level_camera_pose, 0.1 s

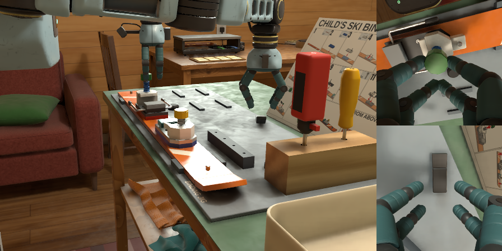R 183 250 987, 0 100 0, 99 0 -12, 38, tips 19 -27 131, 19 27 131, -19 27 131, -19 -27 131. L -97 201 1102, -1 100 0, -10 0 100, 22, tips 19 15 130, 19 -23 131, -19 -6 130, -19 4 130. Base. Camera 1140, 0 30 95, 100 0 0
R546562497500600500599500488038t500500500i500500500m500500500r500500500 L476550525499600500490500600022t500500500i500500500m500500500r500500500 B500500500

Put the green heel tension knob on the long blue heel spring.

R546562496r500501500 L476550525499600500490500600007t500488495i500520493m500517490r500483490
